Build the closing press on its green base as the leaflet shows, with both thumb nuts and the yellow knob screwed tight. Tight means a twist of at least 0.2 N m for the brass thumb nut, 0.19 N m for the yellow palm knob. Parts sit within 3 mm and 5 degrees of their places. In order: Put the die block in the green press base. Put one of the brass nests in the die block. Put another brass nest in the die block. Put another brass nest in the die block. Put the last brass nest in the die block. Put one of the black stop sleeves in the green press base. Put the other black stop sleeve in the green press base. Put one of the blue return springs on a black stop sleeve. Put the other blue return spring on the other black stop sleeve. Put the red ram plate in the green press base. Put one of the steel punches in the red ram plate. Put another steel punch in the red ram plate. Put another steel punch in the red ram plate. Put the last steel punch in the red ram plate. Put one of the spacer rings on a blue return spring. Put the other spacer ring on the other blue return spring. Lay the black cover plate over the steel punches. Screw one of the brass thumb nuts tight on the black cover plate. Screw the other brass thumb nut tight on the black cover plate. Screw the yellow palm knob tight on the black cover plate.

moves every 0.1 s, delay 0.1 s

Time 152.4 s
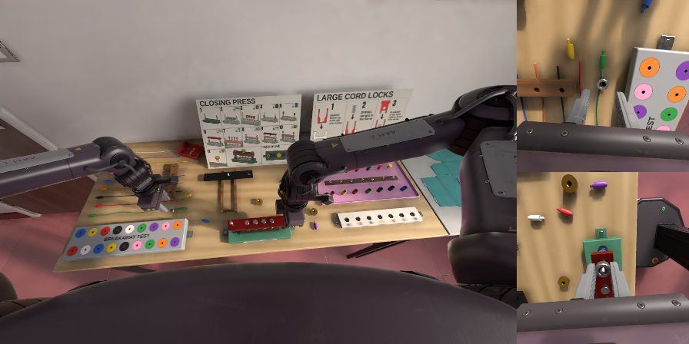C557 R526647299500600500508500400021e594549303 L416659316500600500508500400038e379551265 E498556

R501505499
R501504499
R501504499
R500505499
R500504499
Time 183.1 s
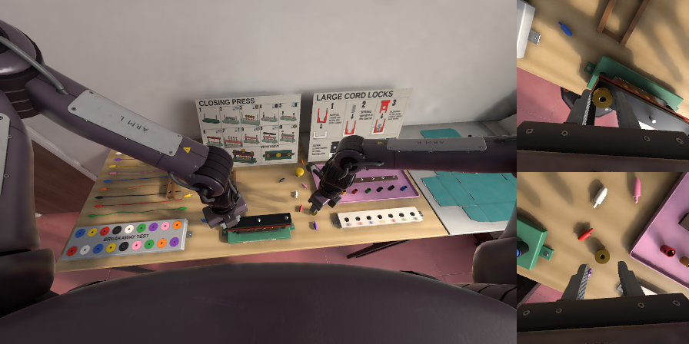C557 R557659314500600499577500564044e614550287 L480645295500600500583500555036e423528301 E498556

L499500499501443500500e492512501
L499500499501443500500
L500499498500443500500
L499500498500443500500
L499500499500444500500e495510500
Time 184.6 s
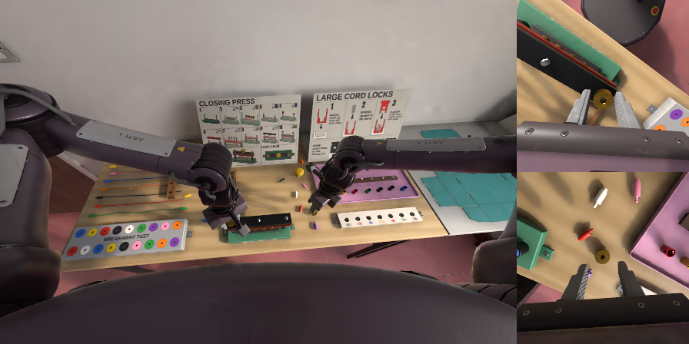C557 R557659314500600499577500564044e614550287 L480645295500600500423500436036e413547300 E498556

L500499499500443500500
L500499499500443500500e500504500
L499500499500443500500e501500500
L499500499500443500500e503495501
L499499499500443500500
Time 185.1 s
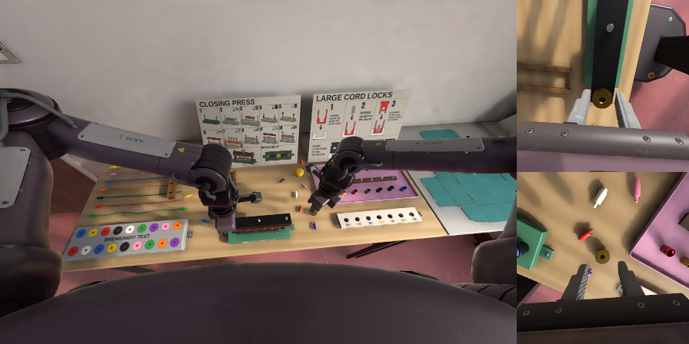C557 R557660314500600499577500564044e613550287 L480645295500600500521500402036e413548300 E498556

L500499499500443500500
L499500499500447500465e498510499
L499500499500467500500
hold
L500499499500498500500
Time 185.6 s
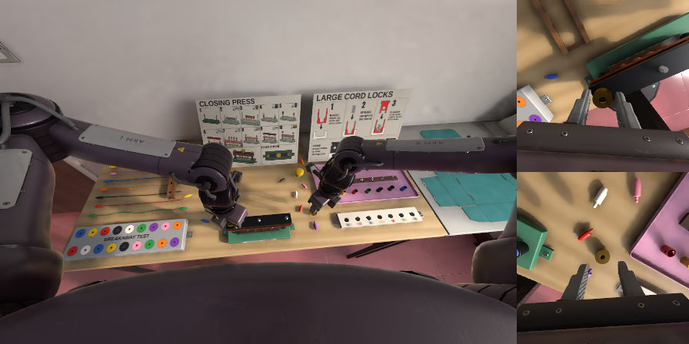C557 R557659314500600499577500564044e614550287 L480645295500600500591500458036e412550300 E498556

hold
hold
hold
hold
L500499499500525500500
L500499499500549500500e501490501
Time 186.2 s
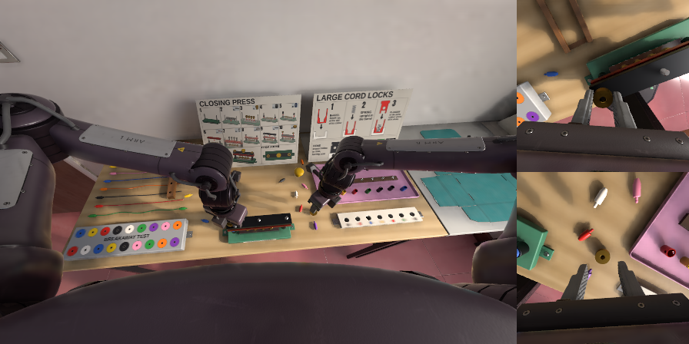C557 R557659314500600499577500564044e614550287 L480645295500600500592500460028e412550300 E498556

L500499499500556500500
L500499498500556500500
L500499498500557500500e502489501
L500499498500557500500
L500499498500557500500e504489501
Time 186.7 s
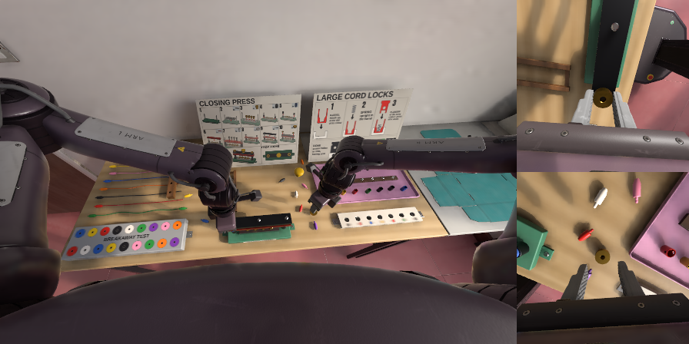C557 R557659314500600499577500564044e614550287 L480645295500600500515500401028e414545301 E498556

L500499498500557500500
L500499498500557500500e506489501
L500499498500557500500
L500499498500557500500
L500499498499557500500e506488500
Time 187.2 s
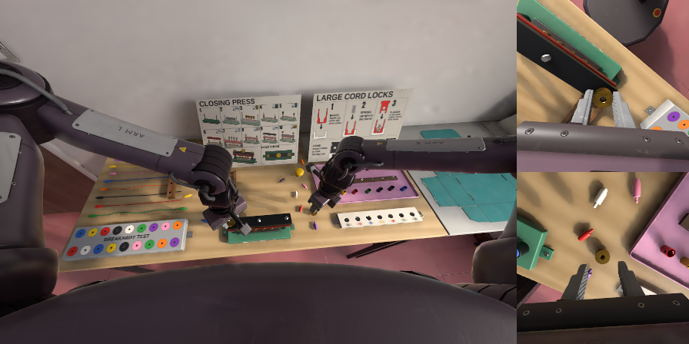C557 R557659314500600499577500564044e614550287 L480645295500600500414500449028e416539301 E498556

L500499498500557500500
L500499498500557500500e509487500
L500499498500557500500
L500499498500557500500
L500499498500557500500e510488500
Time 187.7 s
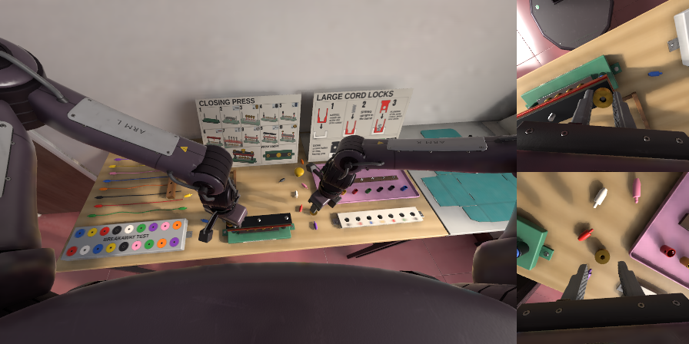C557 R557659314500600499577500564044e614550287 L480644295500600500415500552028e420532301 E498556

L500500498500557500500
L500500498500557500500e507493500
L500500498500557500500e502499500
L500500498500557500500
L500500498500557500500e500502501
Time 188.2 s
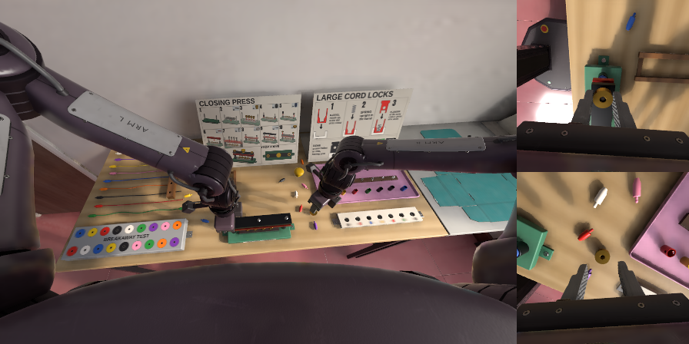C557 R557659314500600499577500564044e614550287 L480645295500600500506500600028e424528301 E498556

L500500498500557500500
L500500498500557500500
L500500498500557500500
L500500499500553500515
L500500499500533500508
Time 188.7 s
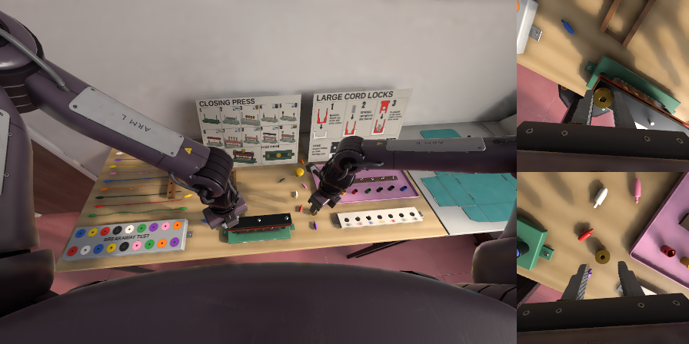C557 R557659314500600499577500564044e614550287 L480645295500600500591500542028e426525301 E498556

hold
hold
hold
L499499499
L499499499500496500500
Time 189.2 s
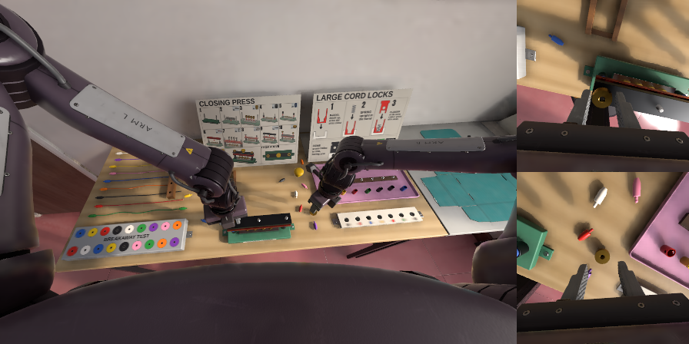C557 R557659314500600499577500564044e614550287 L480645295500600500597500524036e428523301 E498556

L499499499500476500500
L499500499500454500500
L499500499501445500500
L499499499501444500500
L499499499500443500500
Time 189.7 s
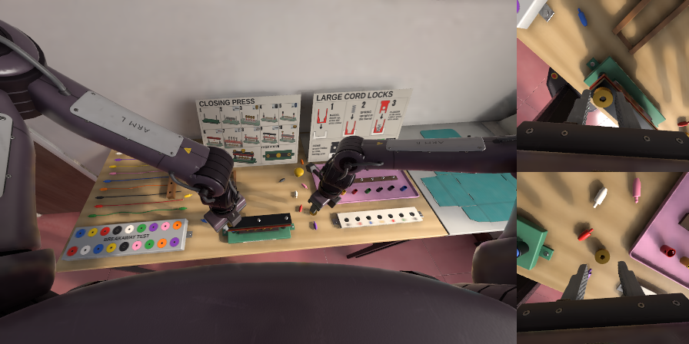C557 R557659314500600499577500564044e614550287 L480645295500600500561500580036e424527301 E498556

L499500499500442500500e492512500
L500500499500443500500
L500500499500443500500
L499499499501443500500
L499500499501443500500e493510500
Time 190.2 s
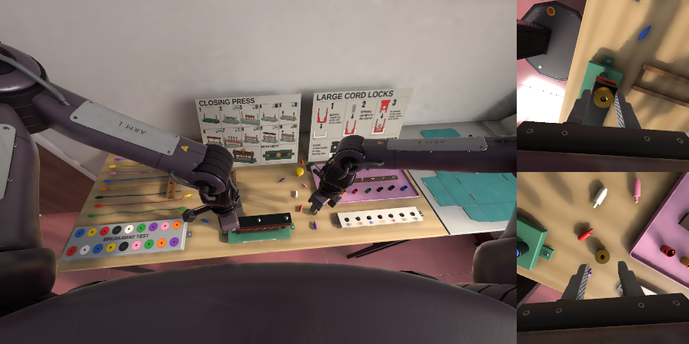C557 R557658314500600499577500564044e614550287 L480644295500600499458500591036e419534301 E498556

L499500499500443500500
L500499499500443500500
L500500498500443500500
L499500499500443500500e495509499
L499499499500443500500
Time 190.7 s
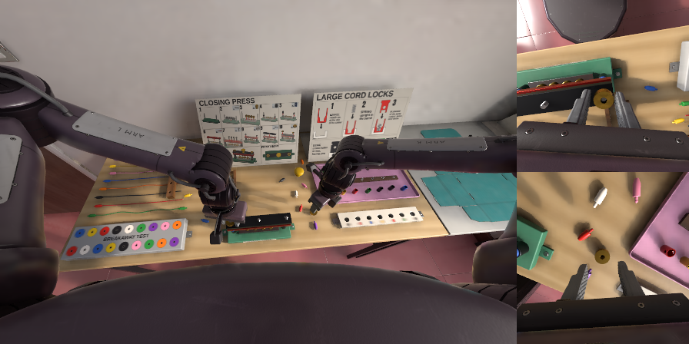C557 R557658314500600499577500564044e614550287 L480644295500600499400500505036e415541301 E498556

L500499499500443500500
L500500499500443500500
L499500499500444500500e497509499
L499500499500444501500
L500500499500443500500
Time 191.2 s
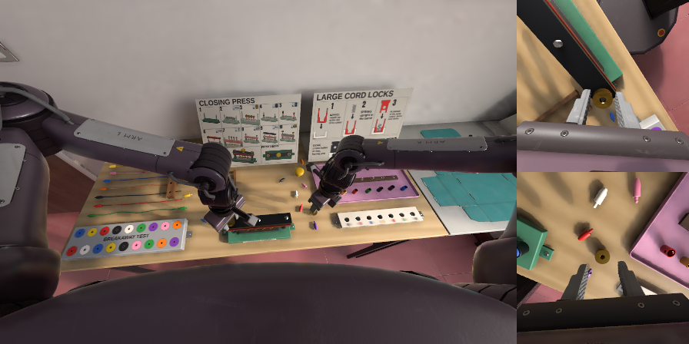C557 R557658314500600499577500564044e614550287 L480644295501600500440500420036e413546300 E498556

L500500499500443500500e501499500
L499499499500443500500e503493501
L499499499500443500500
L499499499500442500500e501500500
L499500498500443500500e503496501
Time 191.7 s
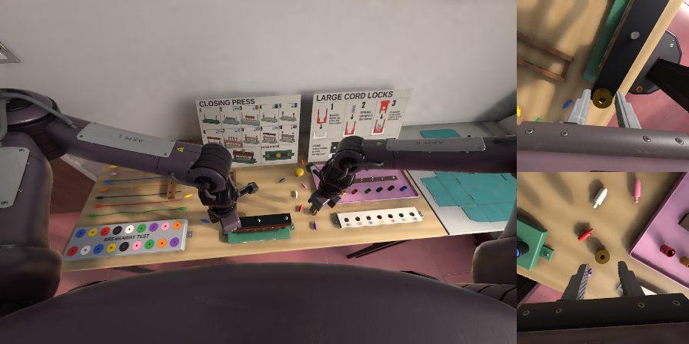C557 R557659314500600499577500564044e613550287 L480645295500600500552500415036e412548300 E498556

L500499499500447500464
L500500499500467500500
L499500499
hold
L499499499500500500500
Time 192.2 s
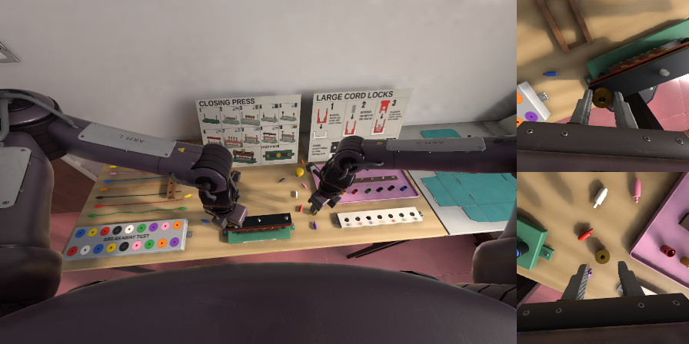C557 R557659314500600499577500564044e614550287 L480645295500600500592500461028e413549300 E498556

hold
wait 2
L500499499500524500500
L500499499500548500500e502490501
L500499499500556500500
L500499498500557500500e503489501
